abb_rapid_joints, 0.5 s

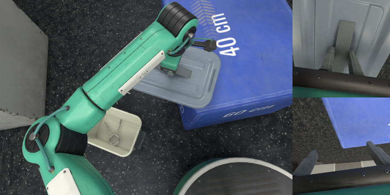R joints 76 53 -67 103 57 -82 46, 697 -323 594, 56 -6 -83, 2 100 -6, 110. L joints 73 35 -74 96 -104 97 -61, 609 164 477, 1 0 -100, -87 49 -1, 29. Torso joints 180. Camera 334 241 1006, 33 5 -94, -15 -98 -10
T_ROB_R: MoveAbsJ [75.9,53.4,-67.0,103.0,56.9,-81.9,45.8], vmax, fine, tool0;
T_ROB_R: g_MoveTo 110.0;
T_ROB_L: MoveAbsJ [72.9,35.4,-74.0,96.3,-104.0,96.9,-61.1], vmax, fine, tool0;
T_ROB_L: g_MoveTo 29.1;
Set_torso [180.3];

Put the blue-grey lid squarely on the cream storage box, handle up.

T_ROB_L: MoveAbsJ [68.4,51.4,-73.0,104.7,-103.4,93.1,-68.1], vmax, fine, tool0;
T_ROB_L: g_MoveTo 0.2;
